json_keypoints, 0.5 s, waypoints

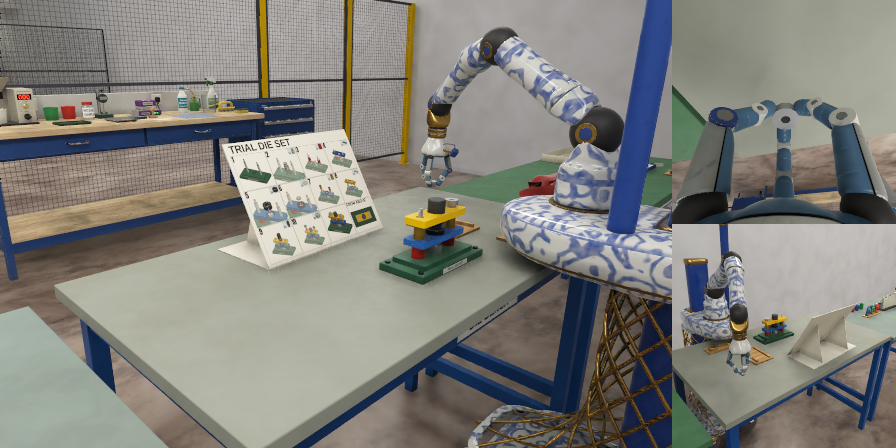R 597 -177 73, 4 -2 -100, 73 69 2, 25, tips 0 -19 146, 18 11 146, -18 10 146. Base. Camera -320 1246 442, 66 -69 -30, -72 -69 1
{"arm": {"points": [592.3, -174.1, 192.5, 581.1, -191.9, 72.3, 613.6, -161.1, 73.0], "thumb": [0.0, -19.2, 145.9], "index": [18.1, 10.8, 146.2], "middle": [-18.1, 10.3, 146.1]}, "base": [0.0, 0.0, 0.000]}

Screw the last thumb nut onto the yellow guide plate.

{"arm": {"points": [533.7, -70.3, 225.7, 530.9, -85.1, 105.7, 541.2, -56.6, 105.8], "thumb": [0.0, -7.7, 140.3], "index": [2.3, 1.8, 137.4], "middle": [-2.2, 2.2, 138.1]}, "base": [0.1, -0.1, 0.000]}
